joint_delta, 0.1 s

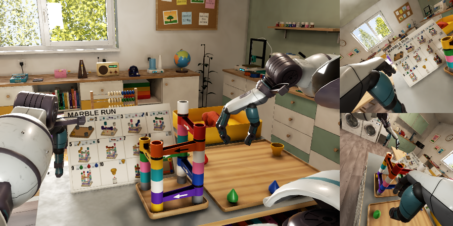R joints 143 54 -83 128 90 -68 33, 602 -66 237, 1 0 -100, 71 71 1, 44, tips 21 25 153, 34 90 154, 9 90 155. L joints 116 74 -63 101 81 -59 12, 807 445 205, 20 -6 -98, -94 26 -21, 119, tips 22 14 152, 30 -130 154, 6 -130 154. Torso joints 272. Camera -97 578 604, 83 -47 -29, -49 -87 1

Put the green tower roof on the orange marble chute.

R450511466529425536519501t500499500i500499500m500500500 L501500500500500499500500
